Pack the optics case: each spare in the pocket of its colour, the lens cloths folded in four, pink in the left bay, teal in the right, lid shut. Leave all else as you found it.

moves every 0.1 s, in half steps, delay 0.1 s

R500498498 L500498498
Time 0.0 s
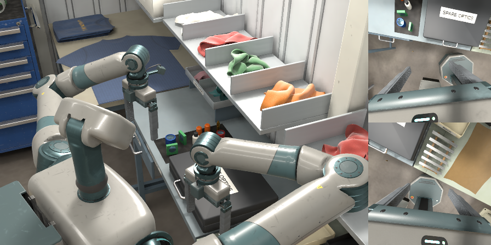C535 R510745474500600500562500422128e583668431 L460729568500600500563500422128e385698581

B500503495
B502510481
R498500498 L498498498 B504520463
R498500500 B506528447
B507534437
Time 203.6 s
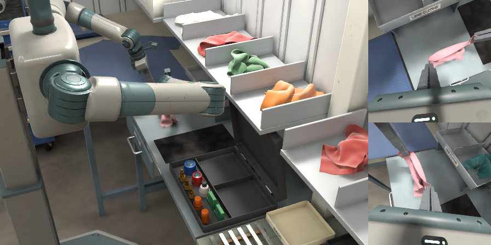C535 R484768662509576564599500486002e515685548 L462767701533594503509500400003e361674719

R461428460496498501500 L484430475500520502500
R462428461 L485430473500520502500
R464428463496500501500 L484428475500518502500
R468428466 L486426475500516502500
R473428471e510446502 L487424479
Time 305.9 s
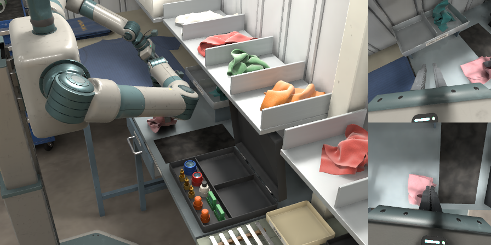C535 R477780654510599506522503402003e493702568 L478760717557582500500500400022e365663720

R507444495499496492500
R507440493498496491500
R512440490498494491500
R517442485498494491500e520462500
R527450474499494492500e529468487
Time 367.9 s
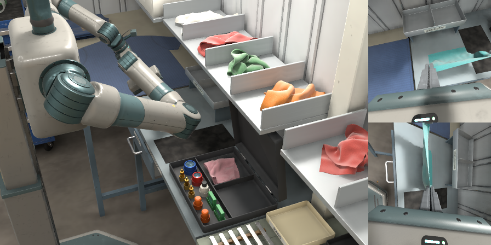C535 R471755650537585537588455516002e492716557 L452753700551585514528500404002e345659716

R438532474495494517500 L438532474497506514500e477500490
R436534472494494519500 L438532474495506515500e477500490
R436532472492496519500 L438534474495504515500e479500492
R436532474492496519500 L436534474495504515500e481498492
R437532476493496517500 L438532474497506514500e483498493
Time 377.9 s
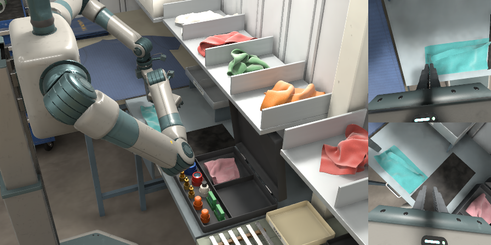C535 R486771636521593531582501443022e488735536 L456785698505600501535500406004e385671721

L492536490
L497532493
L503528496
L506524499
L514516501
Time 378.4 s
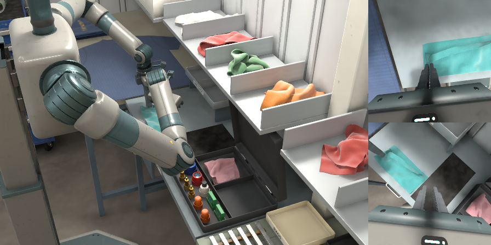C535 R486771636521593531582501443022e487735536 L455792698504600501535500406004e388674720

L520508504
L524502504
L523500506
L525498507
L525498507500500500500
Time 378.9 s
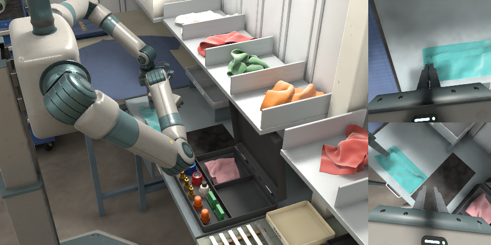C535 R486771636521593531582501443022e487735536 L459793699504600501535500406004e392675720

L525498507
L525498507
L525498507
L526498505
L526498505
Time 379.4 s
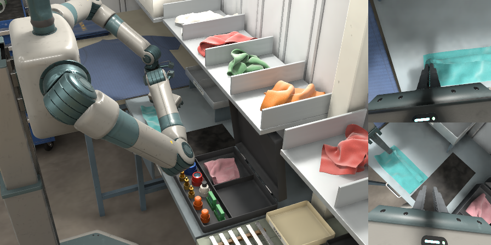C535 R486771636521593531582501443022e487735536 L464793700503600501535500406004e395676719

L524498504
L524498504500500500497
L524498504
L524498502500500500506e527500495
L522498504
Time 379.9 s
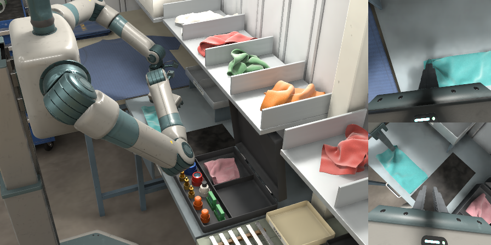C535 R486771636521593531582501443022e487735536 L469794702503600501535500406002e399677718

L520498504
L516498503
L510498500
hold
hold
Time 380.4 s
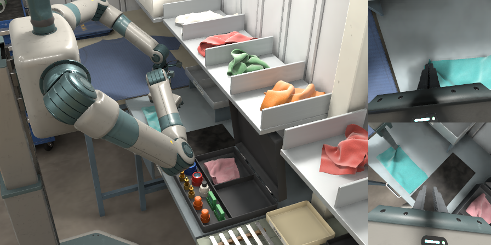C535 R486771636521593531582501443022e487734536 L472794702503600501535500406002e402676718

hold
L498494498
L498488498
L498482498
L496476497
L496474497
L496472499
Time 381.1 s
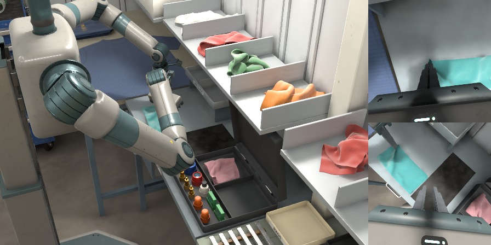C535 R486771636521593531582501443022e487734536 L472791702503600501535500406002e401675718

L496476499
L498480498
L498486498
hold
hold
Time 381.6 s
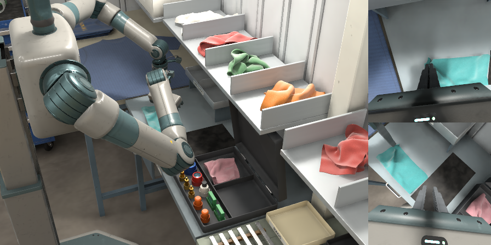C535 R486771636521593531582501443022e487734536 L472788702503600501535500406002e400674719

hold
hold
L491498496500502500540
L483498495498506500540
L471498493498508502520
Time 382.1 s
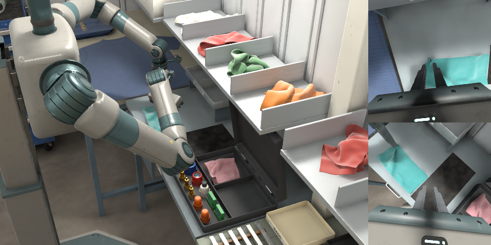C535 R486771636521593531582501443022e487734536 L471788702503600501534499406042e399674719

L463498491496512501500
L457498490495514503500
L455498490495514503500
L459504490495512503500
L465510490496510501500
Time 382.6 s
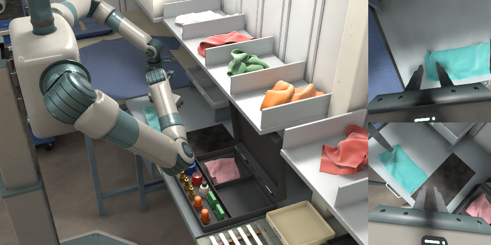C535 R485771636521593531582501443022e487734536 L464788701502600498526497404043e393673720

L475516493
L485520495
L492522497500502500500e511506498
L497524495
L497524495
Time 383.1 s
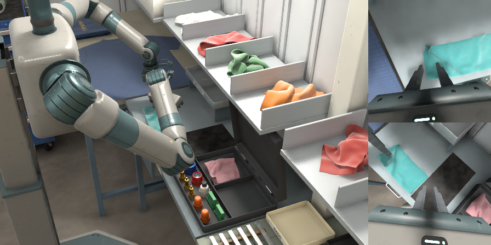C535 R486771636521593531582501443022e487734536 L460792700501600496523496403043e393674720

L498522498
L496520499
L498514500
L498508498
hold
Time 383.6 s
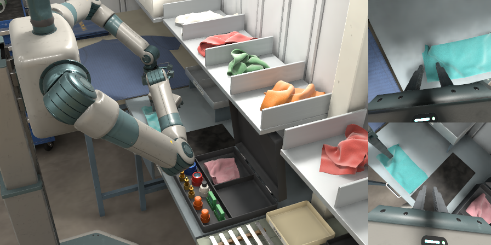C535 R485771636521593531582501443022e487734536 L460795700501600497523496403042e394675719

hold
hold
R500498498 L499504496500500500492
hold
L499504496498500500497
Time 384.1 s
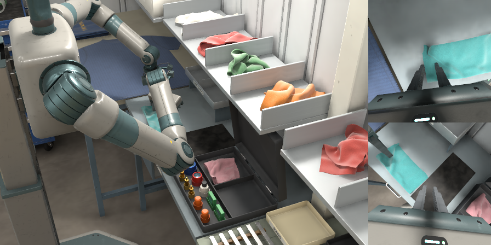C535 R486771636521593531582501443022e487734536 L460795700501600497523497403035e394676719

hold
hold
hold
hold
L499504496500500500492
hold
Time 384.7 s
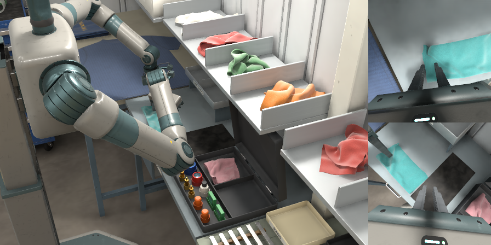C535 R486771636521593531582501443022e488734536 L460795700501600496523496403024e394676719

L499504496500500500497
hold
hold
hold
L498504498500500500492
hold
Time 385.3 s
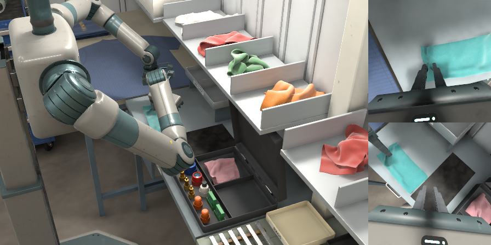C535 R486771636521593531582501443022e488734536 L460795700501600496523496403014e394676719

L496504499502500500497
hold
hold
hold
hold
L496504499500500500495
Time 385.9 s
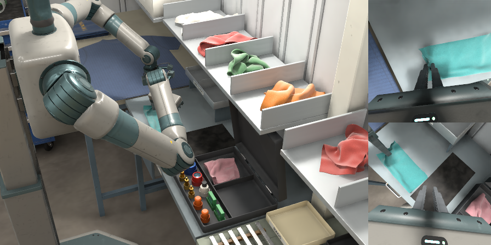C535 R486771636521593531582501443022e487734536 L460795700501600496523496403011e394676719

hold
L496506497500500500497
hold
hold
hold
hold
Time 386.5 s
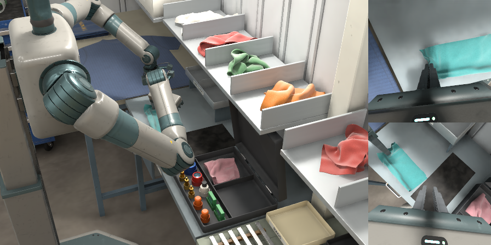C535 R486771636521593531582501443022e488734536 L460795700502600496523496403003e394676719

hold
L497500495
L497494495
L499482494
L499470492
L502460490
L502456488502500500500
L503456484506500501500
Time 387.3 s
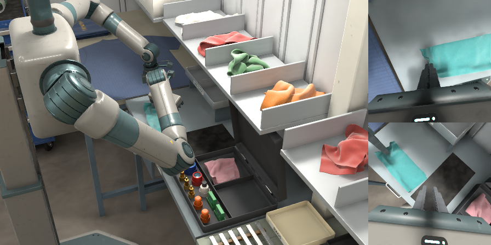C535 R486771636521593531582501443022e488734536 L460791699502600496523496403003e392674720

L504458480508500503500
L505458474509500504500
L507458475511500504500
L504462476512500502500
L504468480
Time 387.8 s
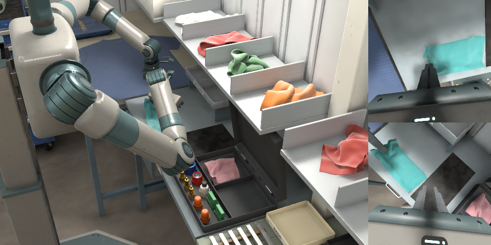C535 R486771636521593531582501443022e488734536 L462783695500600503523503403003e394671720

L503478486506500501500e512490500
hold
L499494496
hold
hold
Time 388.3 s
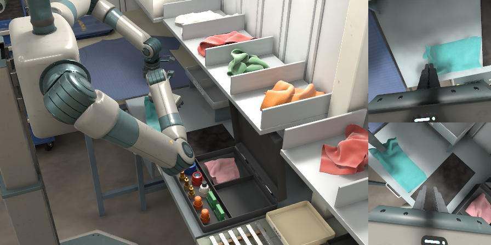C535 R486771636521593531582501443022e487734536 L462781694499600505523505403003e395670720

R500494488500502498500 L502492490502500500500
R501490474502504498500 L503486482504500501500
R504484454503508496500e512506466 L507478471506500501500
R505480438505510497500 L509472461508498501500
R505474428505510497500 L512468455510498502500
R506472424505510497500 L513466454511498504500
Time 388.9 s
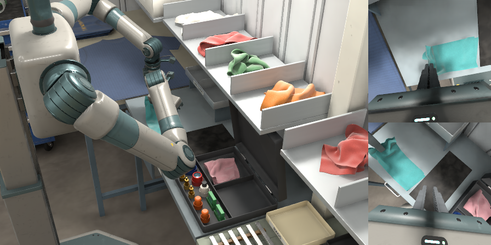C535 R486769630523592532580501440022e489736529 L463778690499600508524508403003e398670720

R508472422505508497500 L511468451511498504500
R508474424503508496500 L513472450511498504500
R508476422 L514478448513500504500e568500484
R508476422 L514486446515500505500
R508474422 L514490444517500505500
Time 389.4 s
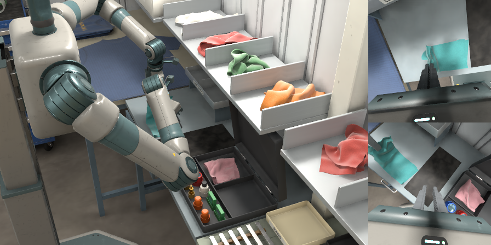C535 R488764615527591533577501436022e491737518 L466773681496599515524516404003e409670717

R510476423 L514494444520500504500
R512476423500500500500 L515498442520500504500
R512478423e518490432 L515506442521500506500
R512480423e519488430 L517514442521498506500
R512484423 L516518444523498506500
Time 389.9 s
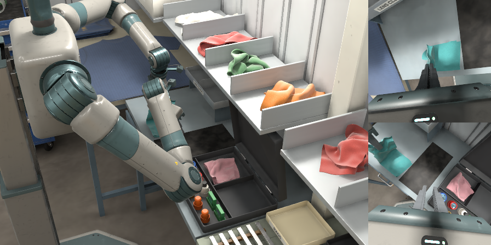C535 R490759601527590533577501436022e494736505 L469773670493596528524529407003e426674710

R512486425 L518522444523498506500
R511486427 L516524444523498506500
R511488431 L516526446524498504500e592538429
R510490437 L513528452524498504500
R508492445 L510532457522500504500
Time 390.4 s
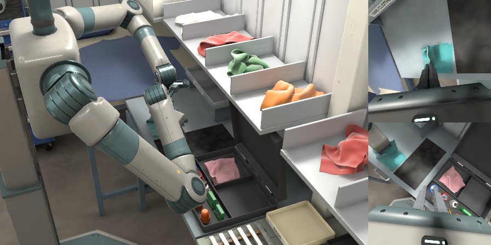C535 R492757587527590533577501436022e495734492 L472777660489590542524543413003e444682698

R509494453 L509534463519500506500
R508494457 L508536465517500505500
R505496460 L508534467517500505500
R505496464 L507532471516500503500
R503496472 L506524477514502503500
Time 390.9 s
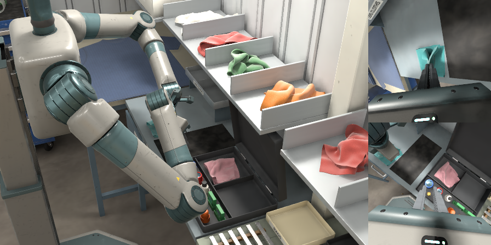C535 R494756578527590533577501436022e495733482 L474784653485584553522555419003e454690686

R502498480
R500498490 L499506492
hold
hold
hold
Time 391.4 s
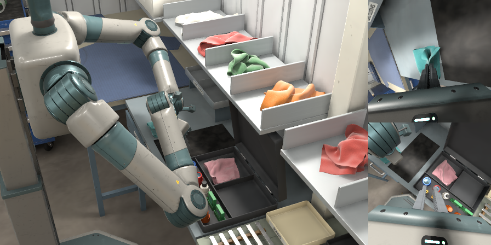C535 R495756575527590533577501436022e495732480 L475787651485581557521559422003e456692682

hold
hold
hold
R498500502 L500498502
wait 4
L498502500502498500500
L498506498504498501500
